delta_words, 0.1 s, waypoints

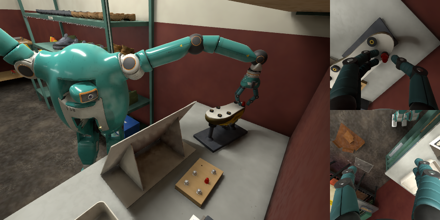R -673 132 438, 0 100 0, 100 0 7, 126, tips 0 -75 146, 12 74 147, -12 74 147. L 440 402 787, 0 100 1, 99 1 -14, 27, tips 0 23 145, 12 -21 147, -12 -21 146. Base. Camera 600, 2 51 86, 100 -4 0

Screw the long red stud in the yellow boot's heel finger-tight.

R up 1 away 1 tipaway 0 L left 1 near 1 ccw 12t500501500i500500499m500500500 B500500500
